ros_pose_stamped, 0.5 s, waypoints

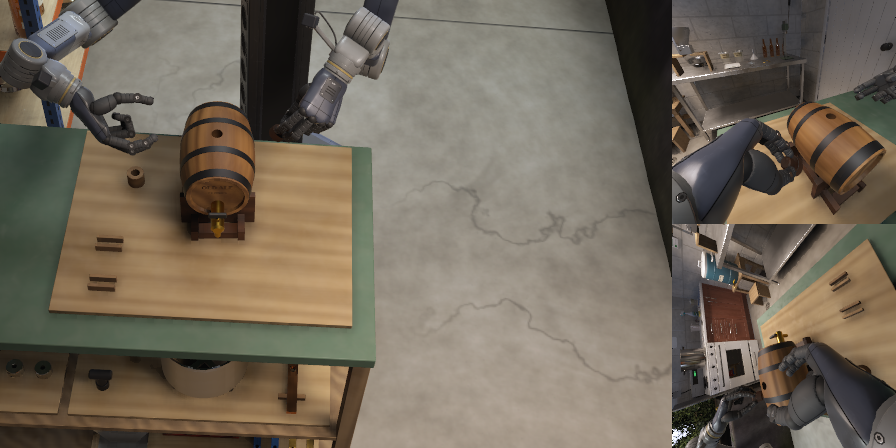R 422 -354 244, 4 100 -1, 68 -3 -73, 52, tips 15 14 124, 23 80 125, 6 80 125, -10 40 66, -22 39 60. L 427 -100 192, -11 -55 -83, -94 33 -10, 11, tips 16 -33 124, 24 -59 125, 5 -60 125, -10 -42 56, -22 -42 51. Base. Camera 1606 -399 1543, -56 20 -80, 22 97 9
right_pose: {position: {x: 0.4216, y: -0.3542, z: 0.2440}, orientation: {x: -0.664, y: -0.249, z: -0.272, w: 0.650}}
right_gripper: {position: 0.0518}
right_thumb: {thumb_x: 0.0148, thumb_y: 0.0136, thumb_z: 0.1243}
right_index: {index_x: 0.0234, index_y: 0.0803, index_z: 0.1252}
right_middle: {middle_x: 0.0061, middle_y: 0.0804, middle_z: 0.1250}
right_ring: {ring_x: -0.0098, ring_y: 0.0401, ring_z: 0.0658}
right_little: {little_x: -0.0216, little_y: 0.0390, little_z: 0.0598}
left_pose: {position: {x: 0.4267, y: -0.0996, z: 0.1921}, orientation: {x: 0.540, y: -0.788, z: 0.206, w: 0.211}}
left_gripper: {position: 0.0113}
left_thumb: {thumb_x: 0.0155, thumb_y: -0.0333, thumb_z: 0.1241}
left_index: {index_x: 0.0236, index_y: -0.0590, index_z: 0.1252}
left_middle: {middle_x: 0.0054, middle_y: -0.0601, middle_z: 0.1251}
left_ring: {ring_x: -0.0104, ring_y: -0.0422, ring_z: 0.0561}
left_little: {little_x: -0.0219, little_y: -0.0419, little_z: 0.0506}
base: {forward: 0.0000, left: 0.0000, turn_left: 0.000}

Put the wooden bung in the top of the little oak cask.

right_pose: {position: {x: 0.4197, y: -0.2943, z: 0.2803}, orientation: {x: -0.591, y: -0.389, z: -0.411, w: 0.575}}
right_gripper: {position: 0.0520}
right_thumb: {thumb_x: 0.0145, thumb_y: 0.0135, thumb_z: 0.1241}
right_index: {index_x: 0.0234, index_y: 0.0806, index_z: 0.1252}
right_middle: {middle_x: 0.0060, middle_y: 0.0805, middle_z: 0.1250}
right_ring: {ring_x: -0.0101, ring_y: 0.0401, ring_z: 0.0666}
right_little: {little_x: -0.0205, little_y: 0.0388, little_z: 0.0593}
left_pose: {position: {x: 0.4302, y: -0.0973, z: 0.2358}, orientation: {x: 0.532, y: -0.673, z: 0.358, w: 0.369}}
left_gripper: {position: 0.0000}
left_thumb: {thumb_x: 0.0172, thumb_y: -0.0497, thumb_z: 0.1187}
left_index: {index_x: 0.0226, index_y: -0.0505, index_z: 0.1221}
left_middle: {middle_x: 0.0060, middle_y: -0.0518, middle_z: 0.1219}
left_ring: {ring_x: -0.0106, ring_y: -0.0424, ring_z: 0.0558}
left_little: {little_x: -0.0215, little_y: -0.0419, little_z: 0.0505}
